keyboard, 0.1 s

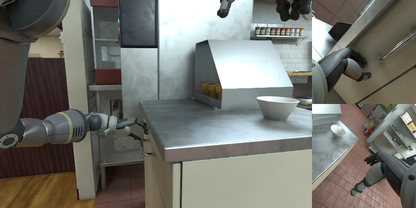R 138 -74 273, 0 100 0, 98 0 18, 81, tips 13 -10 103, 18 89 104, 3 89 105, -11 90 102, -24 88 86. L -58 273 731, 66 74 12, -73 67 -13, 23, tips 13 -21 105, 18 -58 105, 4 -54 104, -10 -58 102, -23 -60 92. Camera 1028, 0 19 98, 100 1 0

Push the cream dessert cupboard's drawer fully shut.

L> a1 z5 middle 0 -1 0 ring 0 -1 0 little 0 -1 0
